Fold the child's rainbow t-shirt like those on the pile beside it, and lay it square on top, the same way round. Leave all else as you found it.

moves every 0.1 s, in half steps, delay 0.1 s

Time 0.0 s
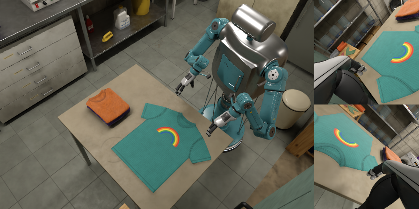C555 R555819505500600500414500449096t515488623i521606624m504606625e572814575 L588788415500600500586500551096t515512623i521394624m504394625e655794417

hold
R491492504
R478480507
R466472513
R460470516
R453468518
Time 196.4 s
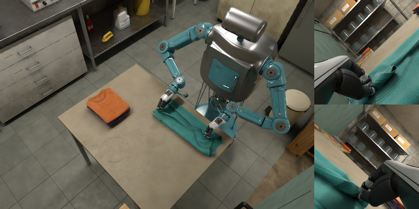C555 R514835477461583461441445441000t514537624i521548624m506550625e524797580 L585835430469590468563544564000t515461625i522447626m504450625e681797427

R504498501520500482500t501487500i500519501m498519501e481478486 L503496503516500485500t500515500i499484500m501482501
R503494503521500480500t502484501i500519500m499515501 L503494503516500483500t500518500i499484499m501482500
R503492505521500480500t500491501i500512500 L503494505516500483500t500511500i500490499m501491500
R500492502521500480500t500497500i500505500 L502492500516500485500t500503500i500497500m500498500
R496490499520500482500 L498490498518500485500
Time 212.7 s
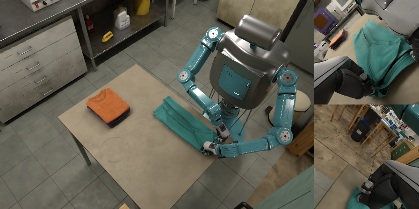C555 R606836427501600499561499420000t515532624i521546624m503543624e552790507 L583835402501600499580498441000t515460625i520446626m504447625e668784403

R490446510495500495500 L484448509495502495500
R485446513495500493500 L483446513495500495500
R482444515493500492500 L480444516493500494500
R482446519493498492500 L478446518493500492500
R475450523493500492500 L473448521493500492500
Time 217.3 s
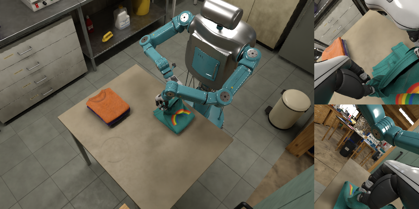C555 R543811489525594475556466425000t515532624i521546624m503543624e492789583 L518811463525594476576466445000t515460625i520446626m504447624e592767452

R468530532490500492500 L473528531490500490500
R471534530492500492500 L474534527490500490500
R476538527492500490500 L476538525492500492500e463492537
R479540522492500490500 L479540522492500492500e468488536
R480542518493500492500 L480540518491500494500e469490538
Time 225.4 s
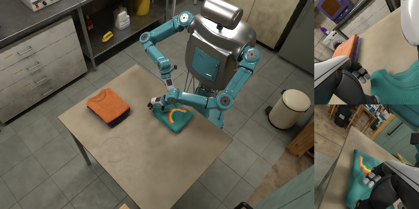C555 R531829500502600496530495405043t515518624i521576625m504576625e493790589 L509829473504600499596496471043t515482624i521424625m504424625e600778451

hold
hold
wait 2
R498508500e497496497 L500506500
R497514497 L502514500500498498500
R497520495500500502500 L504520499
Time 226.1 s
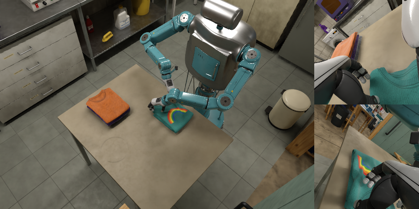C555 R531831499502600495530495405043t515518624i521576625m504576625e492790590 L510830473505600499596495471043t515482624i521424625m504424625e600779451

R501520496 L506520499
R500520498 L506520499
R500518498 L504516499e502500500
L500510498
R500504500
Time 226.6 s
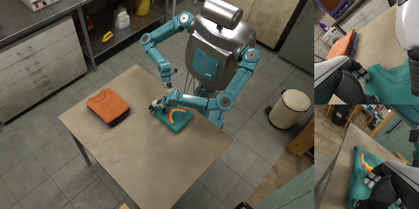C555 R531835499501600495530495405043t515518624i521576625m504576625e494791590 L511835473505600499596494472043t515482624i521424625m504424625e601780451

hold
hold
hold
L500502500
R500504500 L500506500
R500508500 L502508500
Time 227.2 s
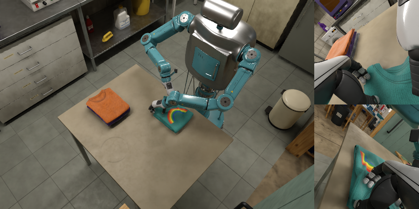C555 R531836499501600495530495405043t515518624i521576625m504576625e494792590 L511836473505600499596495472043t515482624i521424625m504424625e601780452

R500510498 L502510500
R500510498 L500510500
R500510500 L500510500
R500510500 L500510500
Rt500499500
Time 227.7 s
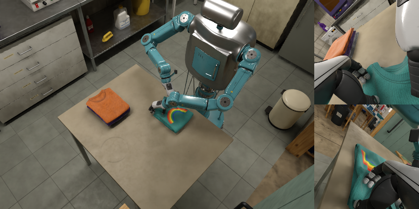C555 R531838498501600494530494405042t515518624i521576625m504576625e495792590 L511838473505600499596495472043t515482624i521425625m504424625e601781452

R500506500502500500500 L502508500
R500508502 L502510498i500499500
hold
R500508502i500501501
hold
Lm500499500
Rt500499501 Li500498500
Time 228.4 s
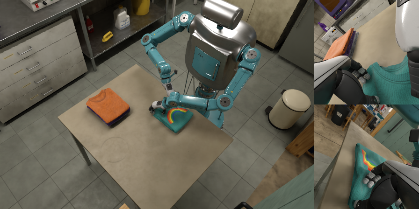C555 R531838498501600495530495405042t515518625i521575626m504576626e495792590 L511838473505600499596495472043t515482624i521424625m504424625e601782452

Rm500500501
hold
Rt500502500i500496500m500497500 Lt500497500i500501500m500502500
Rt500505500i500493500m500494500 Lt500495500i500504500m500504500
Lm500504500
Rt500506500i500493500m500495500 Li500504500m500504500
Rt501506500i500492500m500494500 Lt500496500i500504500m500504500
Rt501506500i500492500 Lt500496500m500504500
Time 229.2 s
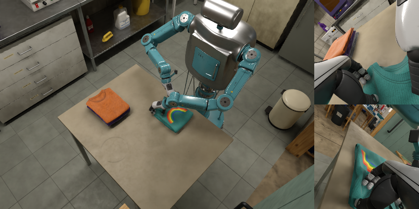C555 R531838498501600495530495405031t515522625i521568626m504570626e495792590 L511838473505600499596495472035t515479624i521429625m504429625e601782452

Rt501506500i500491499m500494500 L502510500i500504500m500504500
Rt500507500i500490499m500494500 Lt500495500m500504500
Rt500507500i500490499m500494500 Li500503501m500504501
Rt500508499i500492499m500494500 L500510498t501494500i500503501m500504501
R498510502t501509499i500491499m500494500 Lt501494500i500504500m500505500
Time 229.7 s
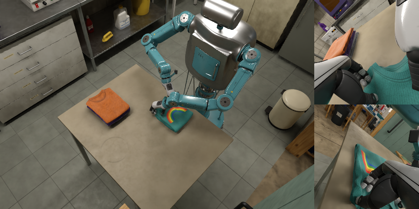C555 R531838498501600495530494405017t514528625i521559627m504562626e495792590 L511838473505600499596495472028t514477625i521433626m504435626e601782452

Rt501509499i500496499m500494500 Lt501493500i500507500m500506500
Rt501503499m500493499 L502510498t500493500m500506500
Rm500493499 Lt500498499i500506500m500506500
Rm500496499 Li500507499m500506499
Rt502516496i499489496m500496498 Li500507499m500506499
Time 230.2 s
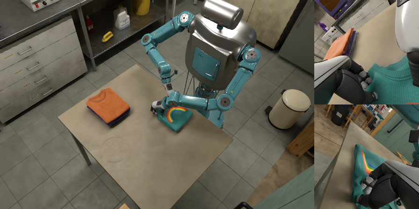C555 R531838498501600494530494405012t514530625i521557626m504556626e495793589 L511838473505600499596495472018t515475625i521440626m504443626e601782452

Rt503527491i498482493m501493496 Li500507500m500505500
Rt505534486i498477490m501490495 Li500506500m500505500
Ri499481491 Li500507499m500505500
Rt505526488i499480490 Li500508498m500506500
Rt505523489
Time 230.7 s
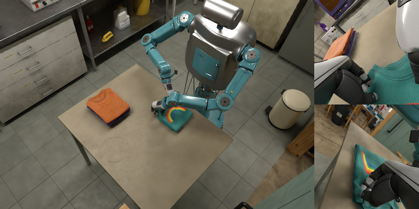C555 R531838498501600495530494405000t513543622i521553625m505549622e495793590 L511838473505600499596495472012t515476624i521448626m504450626e601782452

Ri498479490m500496498 Lt501491499m500502499
Rm500495498 Lt502479495i499511495m501505496
Ri498485493 Lt503468489i498518491m501509494
Lt504468487i497519490m501509494
Rt505518491i498484492 Lm500509495
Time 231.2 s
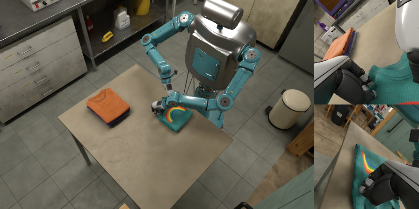C555 R531838498501600495530495405000t513548620i520548624m504550623e495793590 L511838473505600499596495472002t515469624i521453624m504453624e601782452

Lt504470488i498518491
Lt504469488i497519491m502510495
Rm500494497 Lm500511495
Li497519490
Ri498484492 Lt504466487i497519490
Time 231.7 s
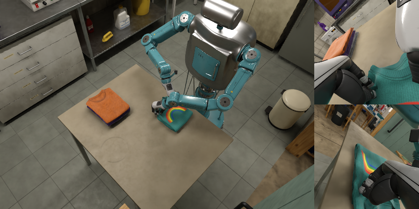C555 R531838498501600495530495405000t512549620i521547624m503549623e495793590 L511838473505600499596495472001t514470624i521454624m503454625e601782452

Rt506518491
hold
Ri498484492 Lt504466486
Rt506519490m502493497
R500502502500506500500 L500504498
R500496502500512500500i498484491 L500500498
R500490502500516500500 L500496498
R502486502500516500500 L500492498
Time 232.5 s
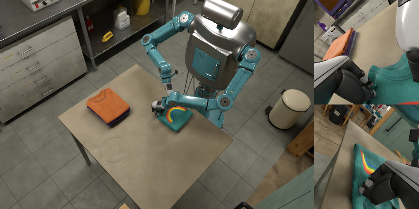C555 R531837498501600494525494403000t513549620i521546624m505550624e495794590 L511838473506600499596494472000t514469624i521454624m504453626e601781452

R502490500 L500494498
R500502500500498500500 L500500500
R498504500500496500500
R498502500
L500502500
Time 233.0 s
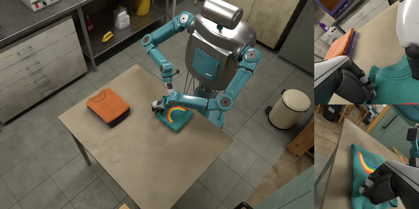C555 R531836499501600495521494402000t513549620i521546624m505550624e496794590 L511837473505600499596494472000t514469624i521454624m504453626e602781452

hold
hold
R502484498498512500500t505518491i498486493m500493497 L500492498
R507470497496522499500t504504498i499498498m499503500 L501482496
R511468498496524499500t502479504i501519503m499521503 L501478496
R510478500498522500500t502468504i502532502m500526502 L500482498
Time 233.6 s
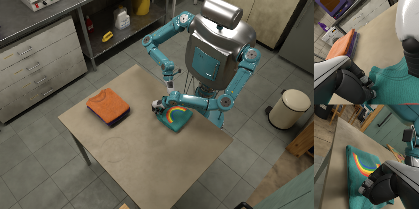C555 R533832498500600492509492401000t512548620i521550624m504555624e497796590 L511834472505600499596495472000t514469624i521454624m504453626e602780451

R514486503500520500500t503469505i500527502m500527502 L500484498
R516490503500518500500t501478501i499520499m501515499 L500486498
R516494503498516500500m500507499 L500488498
R514500503498512500500 L500490500
Rm500501500 L500494500
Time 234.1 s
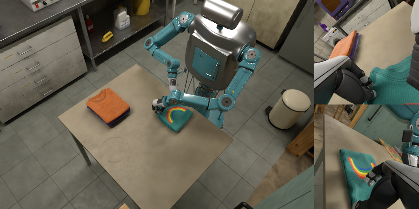C555 R536829499500600491493491401053t515513624i521581625m504581625e501800588 L511831472505600499596495472000t514469624i521454624m504453626e602779450

R504500501500502500500
R500500500t500499500
hold
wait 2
L502500500
hold
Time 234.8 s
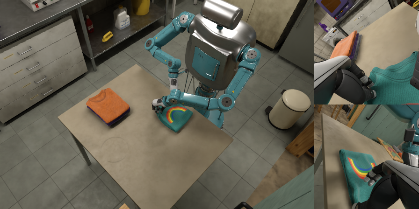C555 R536829499499600491492491401055t515512624i521582625m504582625e501800588 L512830472505600499596495472000t514469624i521454624m504453626e602778450

hold
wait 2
R500514500
R500526500502500500500
R500532500
R500530498502500500500
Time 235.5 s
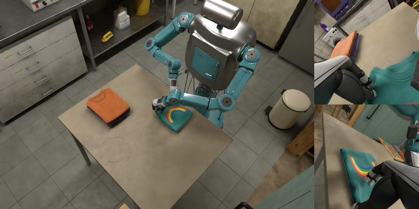C555 R536833499499600492492492401055t515512624i521582625m504582625e502801589 L512830472505600499596495472000t514469624i521454624m504453626e602778450

R500518500
R500506500
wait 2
R500502500
R500506500
R500510500
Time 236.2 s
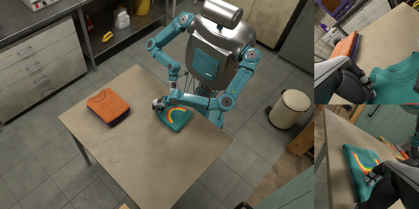C555 R536836499499600493492493401055t515512624i521582625m504582625e503802589 L512830472505600499596495472000t514469624i521454624m504453626e602778450

R500510500
R500510500
R500510500
R500512500
R500512500
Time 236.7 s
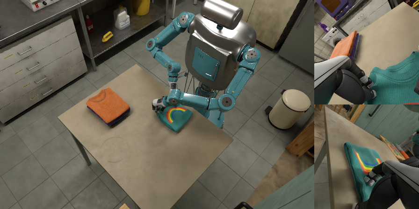C555 R536838498499600492492492401055t515512624i521582625m504582625e504803590 L512830472505600499596495472000t514469624i521454624m504453626e602778450

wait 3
Ri500501501m500501501
R500510502
hold
Ri500502500m500501501
hold
hold
R500510500t500505500i500495500m500496501
R498510498m500495500
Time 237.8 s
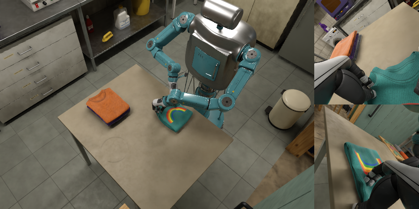C555 R536839498499600491492491401054t515512624i521581626m504581625e504803590 L512830472505600499596495472000t514469624i521454624m504453626e602778450

R499510496t500505500i500495500m500495500
R500510498502500498500t500504500i500495500m500495500
R500508500t500504500i500495500
R498510500500502500500t500504500i500495500m500496501
R498510498t500504500i500494500m500496501
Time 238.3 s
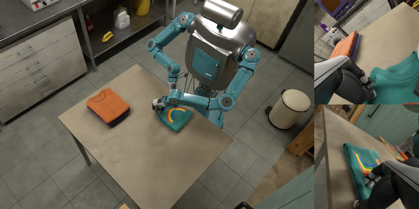C555 R536839497499600490492490401041t515519624i521575626m504575625e504803590 L512830472505600499596495472000t514469624i521454624m504453626e602778450

R500510498500500500500t500504500i500494500m500495500
R498510498t500504500i500494500m500495500
R498510500500500500500t500504500i500493500m500495500
R500510500t500505500i500493500m500495500
R500510500500500500500t500505500i500493499m500495500
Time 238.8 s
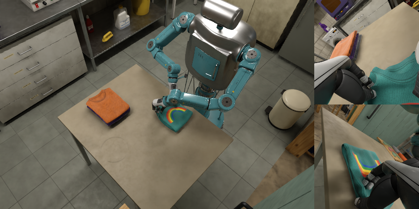C555 R536839496499599487492487401030t515524625i521569626m504569625e504803590 L512830472505600499596495472000t514469624i521454624m504453626e602778450

R500510498500500500500t500505500i500492499m500495500
R498510500500500500500t500505500i500497499m500495500
R500510500498500500500t500505499m500495500
R500510500t500505500m500495500
R498510498498502500500t500505500m500499500
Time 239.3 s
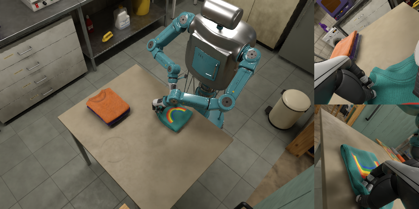C555 R536839494498599484493484402018t516531624i521564625m504564625e505804590 L512830472505600499596495472000t514469624i521454624m504453626e602778450

R498510498498502500500m500501500
R500510500498500500500t499505499i500501500
Rt500506499
hold
Rt500504500
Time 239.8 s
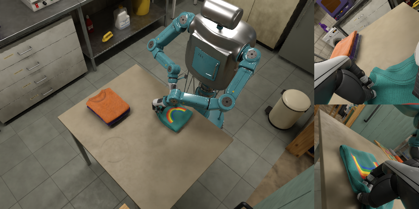C555 R536839494498598482492482402013t515536624i521564625m504564625e505804591 L512830472505600499596495472000t514469624i521454624m504453626e602778450

R500508500t500504500i500502501
Rt500504500
Rt500505500
Rt500506500i500501500
Rt500507499
Rt500507499
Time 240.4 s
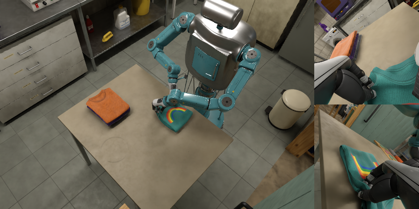C555 R536839494498598482492481402009t516541625i521565625m504565625e505804591 L512830472505600499596495472000t514469624i521454624m504453626e602778450

Rt500505499i500499500
Rt501513494i500492498m500497499
Rt502524488i499485495m500492497
Rt503529484i499481493m501490497
hold
hold
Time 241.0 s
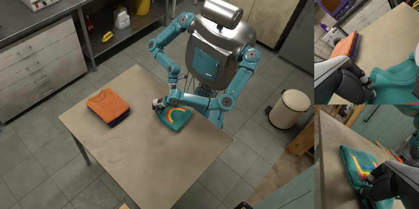C555 R536839494498598481492481402000t516547623i521563625m505562624e505804591 L512830472505600499596495472000t514469624i521454624m504453626e602778450

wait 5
R500506502
R500498500504498499500 L500496498
R498488500506496499500 L501492496500502502500
R498478498506494501500 L503488495
R499470496504492501500 L505486495502500502500
R503466497504490499500 L505482495502500502500
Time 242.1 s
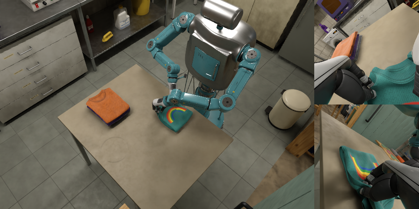C555 R536836494499599485496485401000t516547623i521563625m505562624e503802588 L512828471504600499596495471000t514469624i521454624m504453626e603778448

R503464497506490499500 L503482495
R505462495506490499500 L503482495500500502500
R506464493506490499500 L505482495501500504500
R506468493506490499500 L507480495
R506470493504492501500 L507482495502500502500
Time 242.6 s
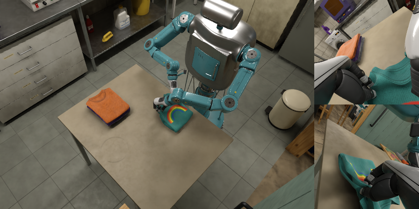C555 R537826493500599490504490401000t516547623i521563625m505562624e499797582 L513824470502600499596498471000t514469624i521454624m504453626e606776446

R506474493504494501500 L505486497500500502500
R506480493504494499500 L503490497500500502500
R503488497
L500498500
hold
